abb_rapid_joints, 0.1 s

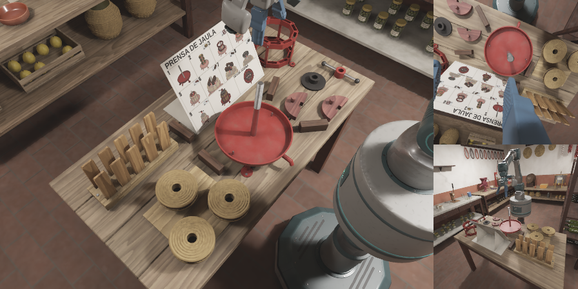R joints -5 14 100 0 66 5, 527 42 460, 0 0 -100, -1 100 0, 90. Torso joints 255. Base. Camera 171 669 1029, 35 -43 -83, -79 -62 -1
MoveAbsJ [-4.9,14.2,99.6,-0.1,66.2,4.6], vmax, fine, tool0;
g_MoveTo 90.0;
Set_torso [255.0];
Set_base [0.0,0.0,0.0];

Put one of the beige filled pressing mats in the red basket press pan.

MoveAbsJ [-7.7,14.7,99.2,-0.2,65.4,5.0], vmax, fine, tool0;
g_MoveTo 87.0;
